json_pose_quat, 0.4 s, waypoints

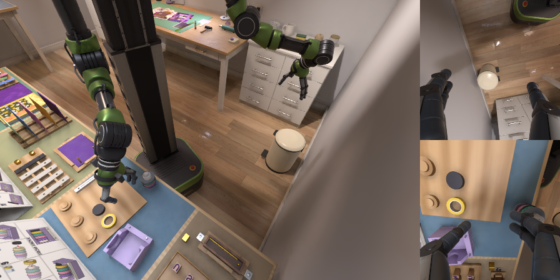R 459 -328 112, 0 1 -100, -46 89 1, 67, tips 0 -43 145, 12 42 147, -12 41 146. L 443 594 169, 0 0 -100, -100 0 0, 126, tips 0 75 145, 12 -74 147, -12 -74 147. Base. Camera 882 -278 761, -51 40 -76, 59 81 3
{"right": {"position": [0.459, -0.328, 0.112], "rotation": [0.000, 0.239, -0.971, -0.007], "gripper": 0.067, "thumb": [0.000, -0.043, 0.145], "index": [0.012, 0.042, 0.147], "middle": [-0.012, 0.041, 0.146]}, "left": {"position": [0.443, 0.594, 0.169], "rotation": [0.001, 0.707, -0.707, 0.000], "gripper": 0.126, "thumb": [0.000, 0.075, 0.145], "index": [0.012, -0.074, 0.147], "middle": [-0.012, -0.074, 0.147]}, "base": [0.000, 0.000, 0.000]}

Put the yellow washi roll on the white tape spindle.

{"right": {"position": [0.487, -0.414, 0.059], "rotation": [-0.001, 0.311, -0.950, 0.000], "middle": [-0.012, 0.042, 0.146]}}
